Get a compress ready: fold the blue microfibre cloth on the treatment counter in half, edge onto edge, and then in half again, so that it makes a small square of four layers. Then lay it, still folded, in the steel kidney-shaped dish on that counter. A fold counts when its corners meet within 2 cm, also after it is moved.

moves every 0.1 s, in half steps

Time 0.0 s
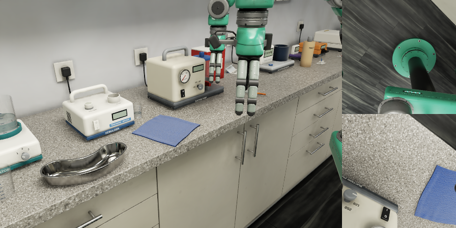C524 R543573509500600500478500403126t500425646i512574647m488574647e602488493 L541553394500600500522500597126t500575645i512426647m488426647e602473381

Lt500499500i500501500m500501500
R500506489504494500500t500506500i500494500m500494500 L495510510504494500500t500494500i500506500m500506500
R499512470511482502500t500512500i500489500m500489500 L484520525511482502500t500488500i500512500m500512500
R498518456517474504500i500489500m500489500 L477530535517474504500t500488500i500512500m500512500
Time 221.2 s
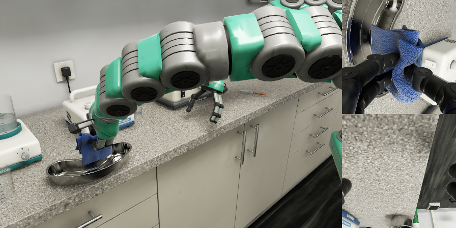C524 R527604484462586467565499424110t500436645i512563647m488563646e610518521 L450585409458572555456430557003t500512645i512493647m488493648e541521362

L505516496521500515500
L503510497
L502502499504500505500
hold
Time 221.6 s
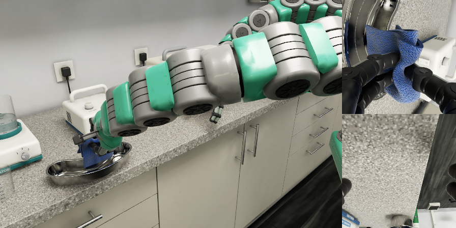C524 R527604484462586467565499424110t500436645i512563647m488563646e610518521 L451588409452561563463421549003t500513645i512493647m488493647e544525356

L499500498
hold
hold
hold
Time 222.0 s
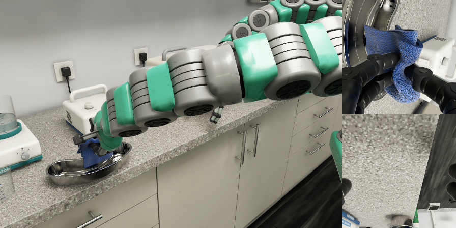C524 R527604484462586467565499424110t500436645i512563647m488563646e610518521 L451588408452561563463421549003t500513645i512493647m488493647e544525355

hold
hold
L503510497
L506520493
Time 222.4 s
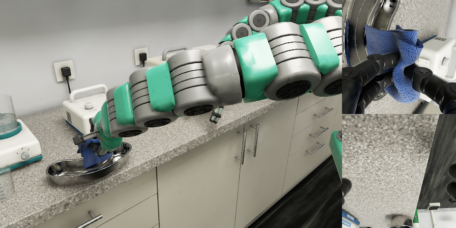C524 R527604484462586467565499424110t500436645i512563647m488563646e610518521 L451588408452561563463421549003t500513645i512493647m488493647e544526355

L505526492
L505526496499500498500
L501526502
L496522506
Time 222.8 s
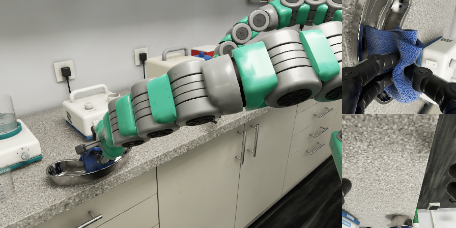C524 R527604484462586467565499424110t500436645i512563647m488563646e610518521 L452593407452562562463421549003t500513645i512493647m488493647e544528354

L491516510499500498500
L492508512497500499500
L495502508
hold
